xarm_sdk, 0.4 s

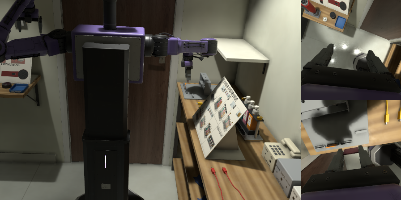R 504 -479 129, 1 -11 -99, -100 0 -1, 43. L 260 449 452, 41 14 -90, 19 -98 -7, 94. Base. Camera -1435 -142 828, 91 -4 -41, -2 -100 5
right.set_servo_cartesian([504.2, -479.0, 129.4, -179.6, -6.3, -90.2])
right.set_gripper_position(387)
left.set_servo_cartesian([259.7, 449.2, 452.1, -175.8, -25.5, 9.4])
left.set_gripper_position(850)
base.move(0.0, 0.0, 0.0)

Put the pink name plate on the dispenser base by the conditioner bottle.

right.set_servo_cartesian([502.2, -479.5, 130.7, -179.4, -6.3, -90.2])
right.set_gripper_position(297)
left.set_servo_cartesian([257.2, 449.0, 452.8, -175.8, -25.5, 9.5])
base.move(0.2, 0.0, -0.2)
